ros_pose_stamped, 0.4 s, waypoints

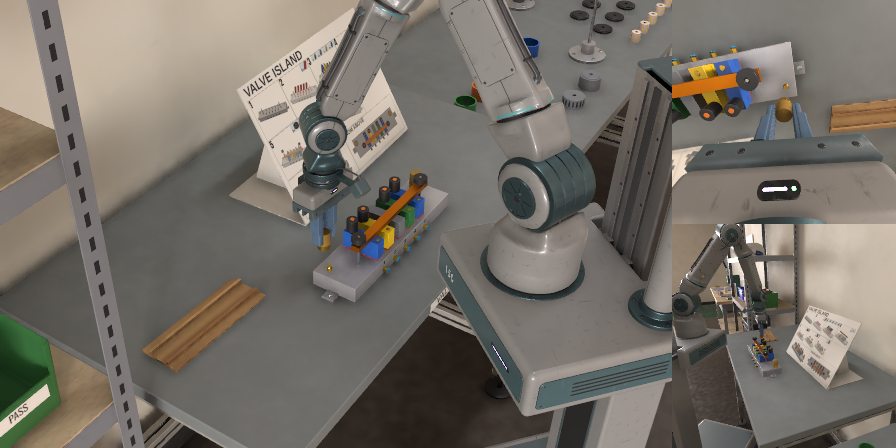R 335 -255 104, 0 0 -100, 82 57 0, 23. Base. Camera 692 1003 1148, -23 -75 -62, -96 29 0
pose: {position: {x: 0.3351, y: -0.2553, z: 0.1041}, orientation: {x: 0.466, y: 0.885, z: -0.001, w: 0.002}}
gripper: {position: 0.0226}
base: {forward: 0.0000, left: 0.0000, turn_left: 0.000}

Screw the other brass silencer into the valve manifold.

pose: {position: {x: 0.3288, y: -0.2396, z: 0.0834}, orientation: {x: 0.342, y: 0.940, z: -0.002, w: -0.003}}
gripper: {position: 0.0002}
